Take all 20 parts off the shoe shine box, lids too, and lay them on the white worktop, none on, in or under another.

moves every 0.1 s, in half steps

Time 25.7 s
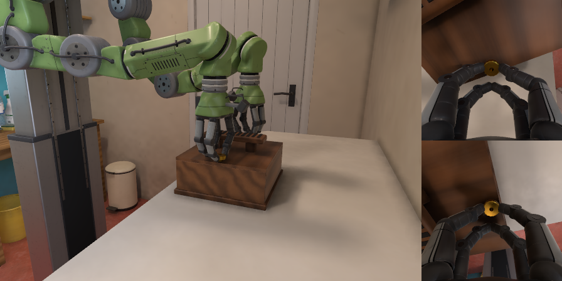C516 R500556420500600501446501416018t519483646i518517646m482503645r482494645e424499433 L527556470501600499427501569017t518516645i518483647m482496646r482505645e465521508

R492496490499444498500e501506497 L489496505499444503500
R494496492497452499500 L491496504499452503500
R494494492498460501500 L490496502500462500500
R495494493500470500500 L492496501500472500500
R496494495499482498500 L494496500500482500500
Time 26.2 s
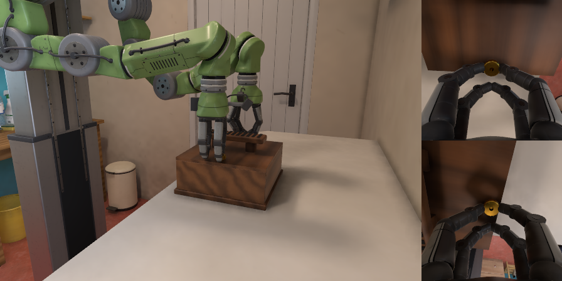C516 R500556419499600501485501401018t519483646i518517646m482503645r482494645e424499433 L526556471501600500406501534017t519517645i518483646m482496646r482505645e464522509

L494494500500492500500
hold
hold
R496498500500500500500 L496496500500500500500
hold
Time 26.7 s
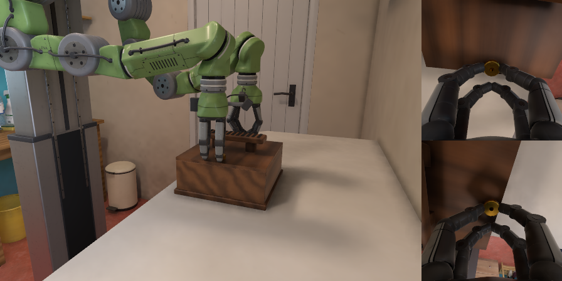C516 R500556418499600501489501401018t519483646i518517646m482503645r482494645e424499433 L526556471501600500405501530017t519517645i518483646m482496646r482505645e464522509

hold
hold
R496498500500500500500
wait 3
Rt499523488i501466481m500468477r500532478 Lt500478489i500537479m500533477r500468478
Rt500512495i500482493m500483491r500517491 Lt500489496i500519492m500517491r500483491
Rt501500500i500499500m500499500r500501500 Lt500501500i500501500m500501500r500499500
